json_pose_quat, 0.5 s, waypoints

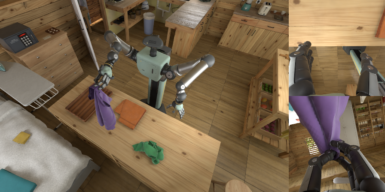R 713 5 651, 91 24 -34, -20 97 16, 1, tips 0 -7 144, 23 -7 142, 0 12 149, -23 -8 142. L 340 446 274, 0 0 -100, 0 -100 0, 126, tips 0 76 145, 23 -74 147, 0 -74 147, -23 -74 147. Base. Camera 1009 566 1312, -50 -34 -80, -58 81 2
{"right": {"position": [0.713, 0.005, 0.651], "rotation": [0.561, -0.036, 0.818, 0.125], "gripper": 0.001, "thumb": [0.000, -0.007, 0.144], "index": [0.023, -0.007, 0.142], "middle": [0.000, 0.012, 0.149], "ring": [-0.023, -0.008, 0.142]}, "left": {"position": [0.340, 0.446, 0.274], "rotation": [0.001, 1.000, 0.000, -0.001], "gripper": 0.126, "thumb": [0.000, 0.076, 0.145], "index": [0.023, -0.074, 0.147], "middle": [0.000, -0.074, 0.147], "ring": [-0.023, -0.074, 0.147]}, "base": [0.000, 0.000, 0.000]}

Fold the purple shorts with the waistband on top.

{"right": {"position": [0.709, -0.001, 0.653], "rotation": [0.561, -0.036, 0.817, 0.124], "gripper": 0.000, "thumb": [0.000, 0.012, 0.133], "index": [0.023, -0.008, 0.141], "middle": [0.000, -0.009, 0.140], "ring": [-0.023, -0.011, 0.141]}}
